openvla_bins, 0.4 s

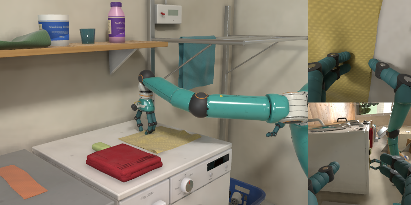R 555 116 1583, -76 28 -59, -10 -94 -31, 69, tips 0 -44 145, 12 43 147, -12 43 147. L -42 121 1456, -4 97 26, -70 -21 68, 30, tips 0 24 146, 12 -23 147, -12 -23 146. Camera 1317, 0 -97 -23

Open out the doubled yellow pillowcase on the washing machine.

128 128 128 128 128 128 140 128 128 128 128 128 128 128 128 128 148 131 121 121 130 119 69 128 128 128 128 128 128 128 128 128
